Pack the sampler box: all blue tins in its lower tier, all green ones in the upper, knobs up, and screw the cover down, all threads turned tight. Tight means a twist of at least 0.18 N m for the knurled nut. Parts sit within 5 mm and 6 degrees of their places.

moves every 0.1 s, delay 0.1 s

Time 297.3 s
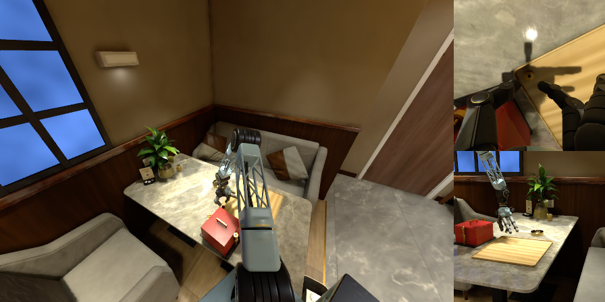C533 R495749450500600499586501551033t500471676i530625657m500527678r470625657e523580398

R501525499e498518507
R500519500501500500500e497515506
R500515499e497512504
R500512500t500501500m500499500e497509503
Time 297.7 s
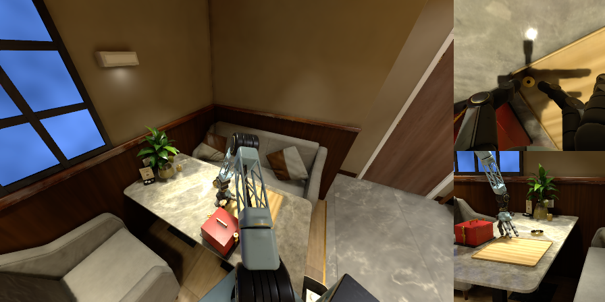C533 R496759450500600500586500551033t500471676i530625657m500527678r470625657e522587401

R500509500e498507502
R500506500t500504499i500497503m500494499r500498502e498505502
Rt500507498i500493506m500489497r500494505e499503501
Rt500509498i500493506m500486496r500491508
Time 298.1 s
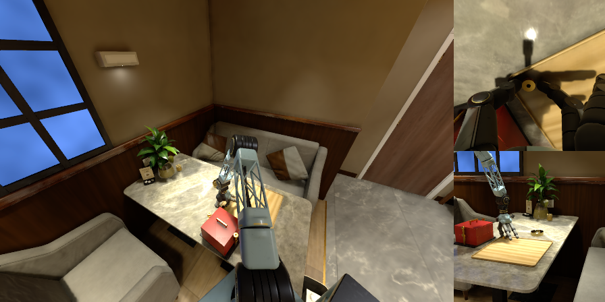C533 R495762450500600500586500551028t500473675i530623658m500524677r470624658e522590402

Rt500508498i500492506r500492507
R501501500t500509498i500492506m500490497r500492506
Ri500492506r500492506
Ri500492505
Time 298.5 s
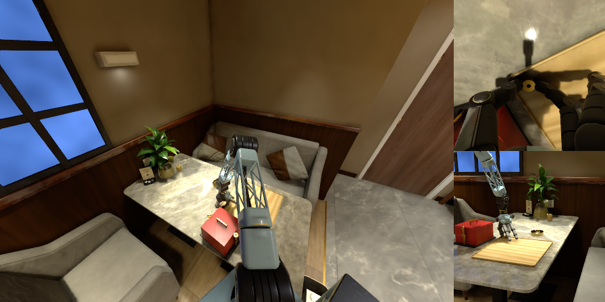C533 R495762450499600500586501551022t500475675i530615665m500520676r470614666e522590402

Ri500492505m500489497r500498501
R501500500i500493504
Ri500493504
R501499501t500509498i500494503r500497502
